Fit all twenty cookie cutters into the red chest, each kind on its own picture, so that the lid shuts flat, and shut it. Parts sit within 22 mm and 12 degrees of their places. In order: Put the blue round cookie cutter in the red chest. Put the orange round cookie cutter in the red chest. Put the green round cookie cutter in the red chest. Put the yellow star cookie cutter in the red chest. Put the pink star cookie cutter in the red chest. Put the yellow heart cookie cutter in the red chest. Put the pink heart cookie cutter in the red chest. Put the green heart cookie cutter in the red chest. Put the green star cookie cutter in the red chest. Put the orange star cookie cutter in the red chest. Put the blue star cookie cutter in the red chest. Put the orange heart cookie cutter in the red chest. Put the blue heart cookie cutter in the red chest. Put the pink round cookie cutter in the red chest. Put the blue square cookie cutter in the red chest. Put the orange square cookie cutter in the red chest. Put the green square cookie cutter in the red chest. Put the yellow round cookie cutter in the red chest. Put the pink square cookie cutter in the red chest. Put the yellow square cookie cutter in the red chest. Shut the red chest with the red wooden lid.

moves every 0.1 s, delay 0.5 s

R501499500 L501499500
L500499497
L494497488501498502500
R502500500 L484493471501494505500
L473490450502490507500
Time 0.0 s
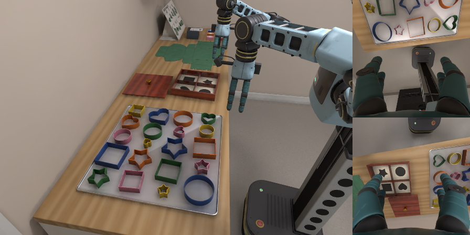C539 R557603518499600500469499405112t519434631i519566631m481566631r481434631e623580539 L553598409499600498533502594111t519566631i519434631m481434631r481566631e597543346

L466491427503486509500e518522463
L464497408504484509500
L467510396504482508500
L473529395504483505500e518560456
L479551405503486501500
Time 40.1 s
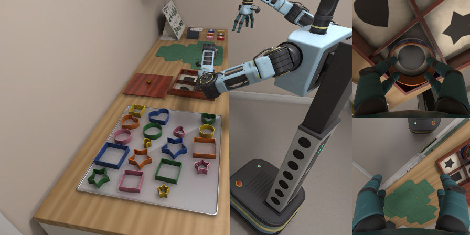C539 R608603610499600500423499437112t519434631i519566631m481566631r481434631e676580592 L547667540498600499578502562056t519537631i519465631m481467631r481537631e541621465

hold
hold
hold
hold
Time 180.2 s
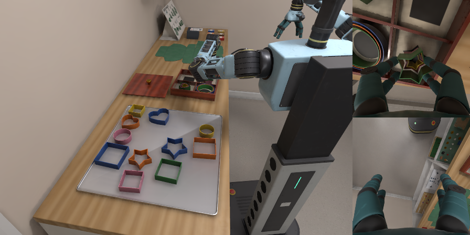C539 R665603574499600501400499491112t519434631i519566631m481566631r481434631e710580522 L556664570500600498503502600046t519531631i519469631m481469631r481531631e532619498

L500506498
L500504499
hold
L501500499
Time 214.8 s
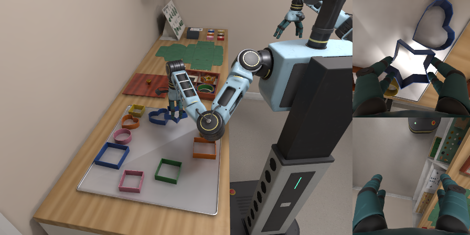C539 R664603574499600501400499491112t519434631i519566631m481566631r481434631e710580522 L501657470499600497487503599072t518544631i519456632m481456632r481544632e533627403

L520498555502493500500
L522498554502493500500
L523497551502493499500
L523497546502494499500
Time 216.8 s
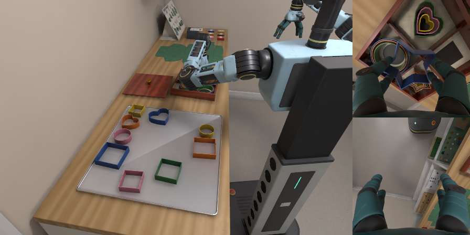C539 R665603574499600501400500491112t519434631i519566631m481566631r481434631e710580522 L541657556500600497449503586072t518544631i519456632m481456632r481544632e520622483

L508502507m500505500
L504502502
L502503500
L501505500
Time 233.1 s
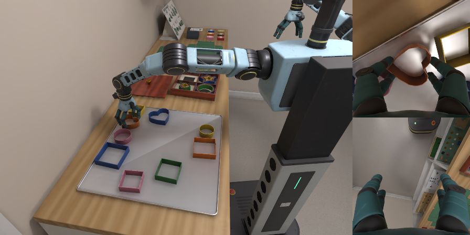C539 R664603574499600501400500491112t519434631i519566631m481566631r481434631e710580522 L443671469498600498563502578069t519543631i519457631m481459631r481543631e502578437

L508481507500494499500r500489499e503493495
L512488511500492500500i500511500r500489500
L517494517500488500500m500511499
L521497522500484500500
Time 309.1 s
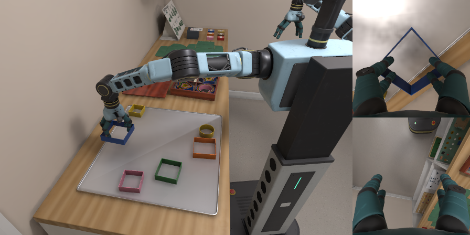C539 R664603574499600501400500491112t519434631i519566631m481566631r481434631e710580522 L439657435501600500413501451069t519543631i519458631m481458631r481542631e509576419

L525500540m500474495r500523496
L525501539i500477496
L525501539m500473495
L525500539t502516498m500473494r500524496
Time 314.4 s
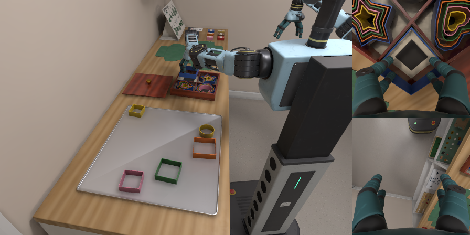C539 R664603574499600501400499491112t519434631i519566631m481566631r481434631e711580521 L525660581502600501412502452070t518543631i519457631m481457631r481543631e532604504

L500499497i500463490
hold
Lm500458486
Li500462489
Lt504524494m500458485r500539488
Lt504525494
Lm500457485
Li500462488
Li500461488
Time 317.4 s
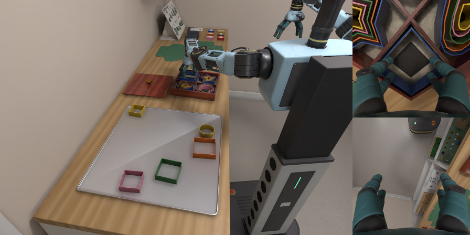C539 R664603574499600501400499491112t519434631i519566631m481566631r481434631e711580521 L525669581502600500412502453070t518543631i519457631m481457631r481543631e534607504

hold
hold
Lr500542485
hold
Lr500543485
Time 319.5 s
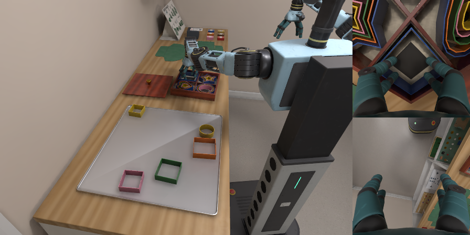C539 R665603574499600501400499491112t519434631i519566631m481566631r481434631e711580521 L525671581502600500412502453057t518537631i519464631m481464631r481537631e534608504

L501481498
L501478498
L501477498
L501480498
L501485498
L501491499
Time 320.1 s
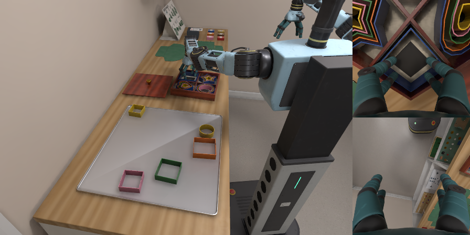C539 R664603574499600501400499491112t519434631i519566631m481566631r481434631e711580521 L524668581502600501412502453057t518537631i519464631m481463631r481537631e533607504

hold
hold
hold
hold
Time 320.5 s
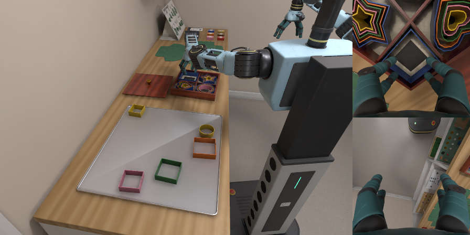C539 R665603574499600501400499491112t519434631i519566631m481566631r481434631e711580521 L525661580501600501412502453057t518537631i519464631m481463631r481537631e531605504

B503497506
B508491518
L501499499 B515484530
B521478541
B526473552
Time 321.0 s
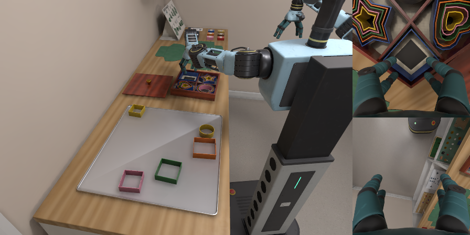C539 R664603574499600501400499491112t519434631i519566631m481566631r481434631e711580521 L525659581502600500412502453057t518537631i519464631m481463631r481537631e532604504

B530468561
B534465568
B537463573
B538462575
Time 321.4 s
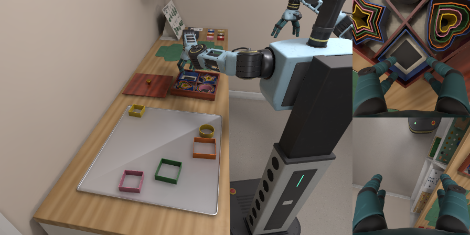C539 R660602578499600501401500486112t519434631i519566631m481566631r481434631e709580529 L520659578502600501415502448057t518537631i519464631m481463631r481537631e532604503

B539462576
B538462575
B536464572
B533466566
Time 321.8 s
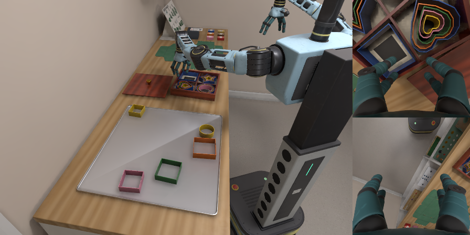C539 R647603597499600501405499469112t519434631i519566631m481566631r481434631e703580556 L509659571501600501425502434057t518537631i519464631m481463631r481537631e533604498

B529470558
B524475549
B519480538
B513486527
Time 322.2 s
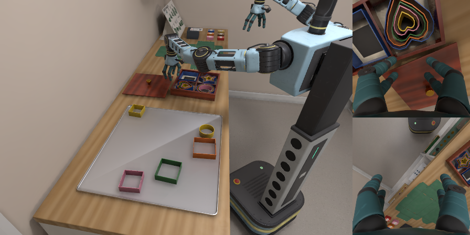C539 R624603615499600500415499448112t519434631i519566631m481566631r481434631e688580588 L495659559501600501442502418057t518537631i519464631m481463631r481537631e536604493

B507493515
hold
hold
hold
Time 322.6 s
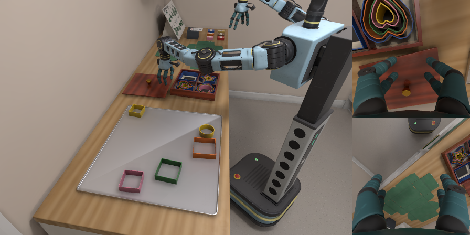C539 R604603626499600500425499433112t519434631i519566631m481566631r481434631e672580611 L487659548501600501458501409057t518537631i519464631m481463631r481537631e538604489

hold
hold
hold
hold
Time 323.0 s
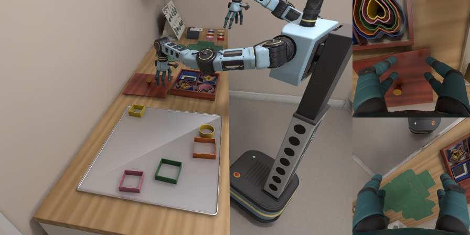C539 R597603628499600500429499430112t519434631i519566631m481566631r481434631e666580617 L485659544501600501463502407057t518537631i519464631m481463631r481537631e539604488

hold
L502499498i500501500m500501500r500499500
L503499496t500496500i500506500m500506500r500494500
L506499491500501500500t500495500i500505500m500505500r500495500
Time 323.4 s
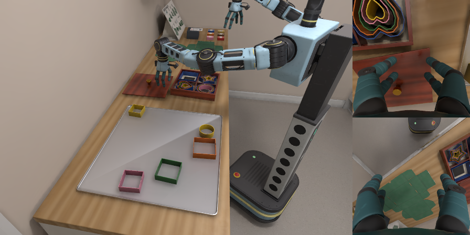C539 R597603628499600500429499430112t519434631i519566631m481566631r481434631e666580617 L485659543501600501463502407057t518537631i519464631m481463631r481537631e539604489

L509499483500502500500t500495500i500505500m500505500r500495500
L512500472500504500500t500495500i500505500m500505500r500495500
L515501463500505500500t500498500i500503500m500503500r500497500
L519501454500506500500t500495499i500509499m500509499r500491499
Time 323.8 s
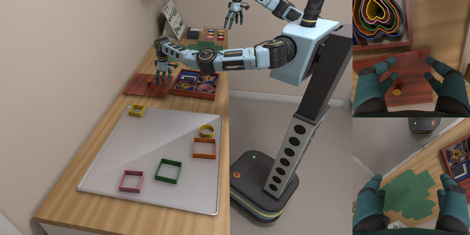C539 R597603628499600500429499430112t519434631i519566631m481566631r481434631e666580617 L485659543501600501463502407057t518537631i519464631m481463631r481537631e539604489

L522500448500506499500t500499500i500501500m500501500r500499500
L524499445500506499500t500495499i500507499m500507499r500493499
L524498445500507499500t500498501i500500501m500500501r500500501
L525499445500507499500t500497500i500505499m500505499r500495499
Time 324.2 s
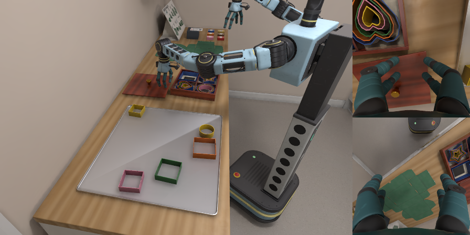C539 R597603628499600500429499430112t519434631i519566631m481566631r481434631e666580617 L487659539500600501461501408045t518531631i519469631m481469631r481531631e538606480

L525499445499507498500t500501501i500499501m500499501r500501501
L524499444499507498500t500500501
L523498444500507498500
L522499443500507499500t500499500
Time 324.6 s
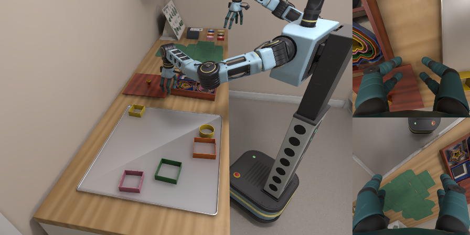C539 R597603628499600500429499430112t519434631i519566631m481566631r481434631e666580617 L494660522500600502454501411037t518528630i519474630m481474630r481526630e538607459

L522499443500507499500i500499500
L522499443500507499500
L523497444500507499500
L523496443499507499500e534459475
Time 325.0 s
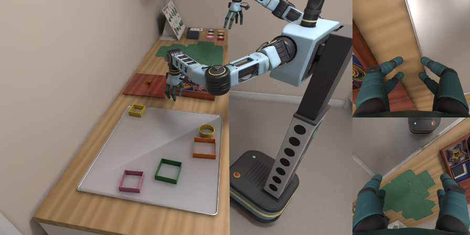C539 R597603628499600500429499430112t519434631i519566631m481566631r481434631e666580617 L502660503500600501447501415034t518526631i519476631m481476631r481524631e544600439

L523496443499507499500
L523498444500507499500
L523499444500507499500
L523500445500507500500
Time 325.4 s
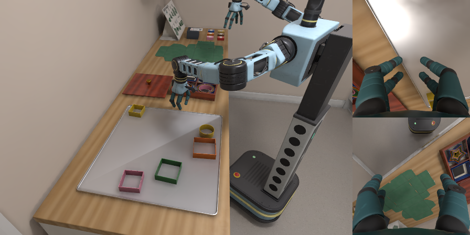C539 R597603627499600500429499430112t519434631i519566631m481566631r481434631e666580617 L509660484500600502440501420034t518525631i519475631m481475631r481525631e553585424

L523500445499507500500
L524499446499506500500e537483491
L525498446499507500500
L523499448500506500500
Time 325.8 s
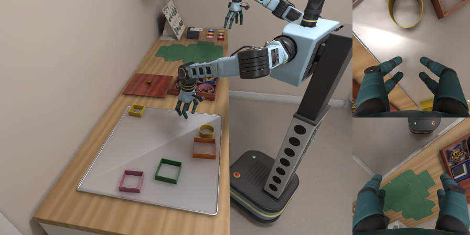C539 R597603628499600500429499430112t519434631i519566631m481566631r481434631e666580617 L516659465501600501433501425034t518525631i519474631m481475631r481525631e566571416

L521501451500506499500
L517505459500505499500
L514509469499504499500
L510513480
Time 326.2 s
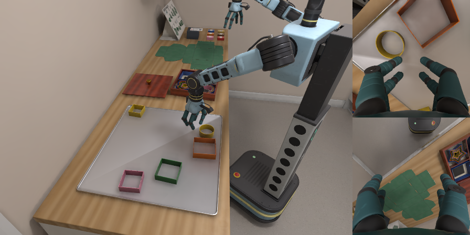C539 R597603628499600500429499430112t519434631i519566631m481566631r481434631e666580617 L524659446501600501427501431034t518525631i519474631m481475631r481525631e579562412

L506514489499501500500
L503512495
L502508498
hold
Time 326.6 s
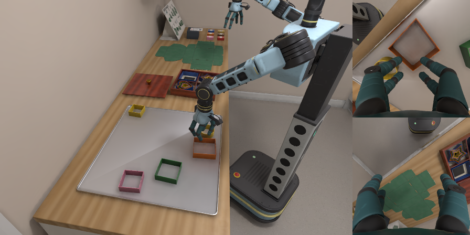C539 R597603627499600500429499430112t519434631i519566631m481566631r481434631e666580616 L531660429501600501423502437034t518525631i519474631m481475631r481525631e589559410

hold
hold
L501499500
hold
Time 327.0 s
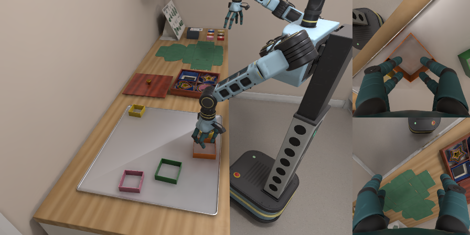C539 R597603628499600500429499430112t519434631i519566631m481566631r481434631e666580616 L533665423502600501421502438034t518525631i519474631m481475631r481525631e590560410

hold
L500499501
hold
hold
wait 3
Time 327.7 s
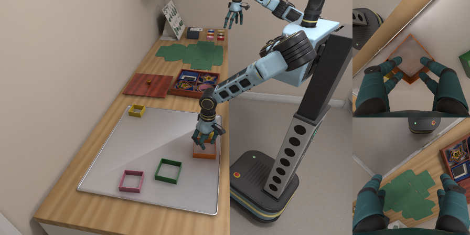C539 R597603628499600500429499430112t519434631i519566631m481566631r481434631e666580616 L533666423502600501421502438034t518525631i519474631m481475631r481525631e589560410

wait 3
L502501500
L502503501
L502505501
L502507502e497505498
L502509501
L502511500
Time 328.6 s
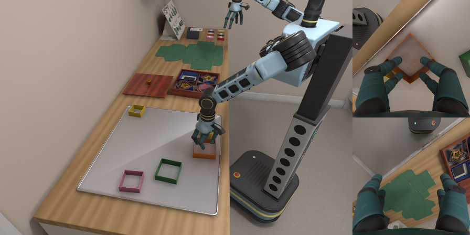C539 R597603628499600500429499430112t519434631i519566631m481566631r481434631e666580616 L533666423502600501421502438034t518525631i519474631m481475631r481525631e589560410

L502511499
L501510499
L501507499
L501505500t500506500i500495500m500494500r500506500
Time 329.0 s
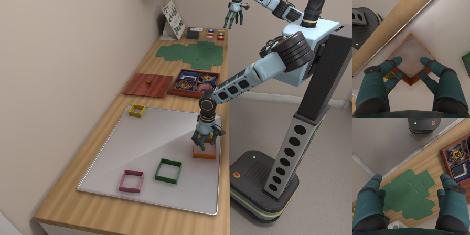C539 R597603628499600500429499430112t519434631i519566631m481566631r481434631e666580616 L533668424502600501421502438034t518525631i519474631m481475631r481525631e588561410

Lt500512500i500488500m500488500r500512500
Lt500511500
Lr500508500
Lt500504500m500495500
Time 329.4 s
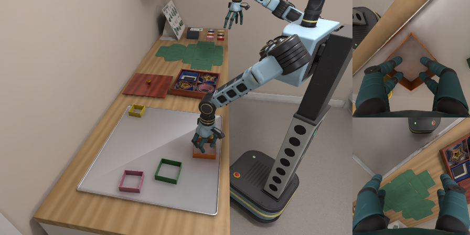C539 R597603628499600500429499430112t519434631i519566631m481566631r481434631e666580617 L533672424502600501421502438034t518525631i519474631m481475631r481525631e586563409

Li500495500m500494500r500506500
Lt500505500i500494500m500493500
Li500493500m500492500r500507500
Lt501506499i500492499m500491499r500508499
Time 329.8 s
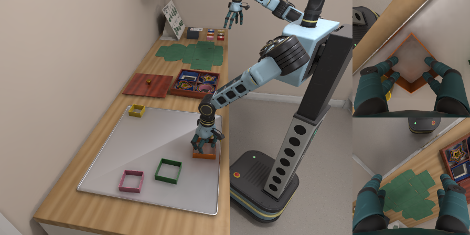C539 R597603628499600500429499430112t519434631i519566631m481566631r481434631e666580617 L533673424502600500421502438052t518535631i519467631m481467631r481534631e585564409

Li500491499m500490499
Lt501507500i500490500m500489500r500509500
Li500489500m500488500r500510500
Lt501508500m500487500r500511500
Lt501508500i500488500m500486500r500512500
Lt501509500i500487500m500485500
Li500486500m500484500r500513500
Lt501510500m500483500r500514500
Lt501511500i500485500m500482500r500515500
Li500484500r500516500
Lt501512500i500483500m500481499
Lm500480499r500517500
Lt501513500i500482499m500479498r500518499
Li500481499m500478498r500519499
Lt501514500i500480499m500477498
Lm500476498r500520499
Li500479499m500475498r500521499
Lt501515500i500478499m500474498
Lt501515499i500477498r500522498
Lt501516499m500473497r500523498
Li500476498m500472497r500524498
Lt501517499i500475498m500471497
Lr500525497
Lt501518498i500474497m500470496r500526497
Lt502519498i500473497m500469496
Lm500468496r500527497
Lt502520498i500472496m500467495r500528496
Li500471496r500529496
Lt502521498m500466495
Li500470496m500465494r500530496
Lt502522498r500531496
Li500469495m500464494r500532495
Lt502523498i500468495m500463493
Lm500462493r500533495
Lt502524498i500467495r500534495
Lt502524497i500466494m500461492r500535494
Lm500460492
Lt503525497i500465494m500459492r500536494
Li500464493m500458491
Lt503526497r500537493
Li500463493m500457491r500538493
Lt503527496i500462492m500456490
Lr500539492
Lt503528496i500461492m500455489r500540492
Lm500454489r500541492
Lt503529496i500460491r500541491
Lm500453488r500542491
Li500459491
L501499500t503530495i500458490r500543490
L501497500
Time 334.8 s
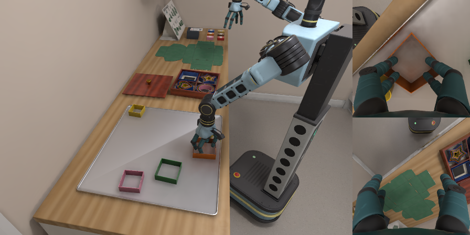C539 R597603628499600500429499430112t519434631i519566631m481566631r481434631e666580617 L533673424502600501421502438053t518535631i519466631m481466631r481534631e585563409

L502494499t503531495i500457490r500544489
L502490499r500545489
L502488499i500456489
L502488499t503532495i500455489r500546489
L501492500
L501495500t504533495i500454489
Lt504533494r500546488
hold
